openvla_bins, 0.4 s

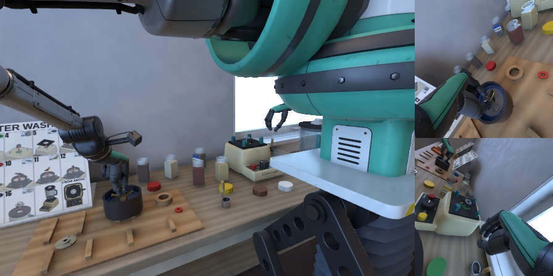R 312 -46 958, -23 94 25, -97 -24 0, 10, tips 15 35 124, 21 59 125, 4 60 125, -12 60 122, -27 62 109. L -242 146 571, 2 97 24, 1 24 -97, 3, tips 16 -35 123, 17 -59 124, 6 -45 63, -10 -43 56, -22 -42 51. Base. Camera 343, -3 -97 -24

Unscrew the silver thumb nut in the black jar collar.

128 128 128 128 128 128 26 128 128 128 128 128 128 128 128 128 128 128 128 128 128 128 127 127 128 127 98 120 0 128 128 128 128 128 128 128 128 128 128 128 128 128 128 128 128 128 128
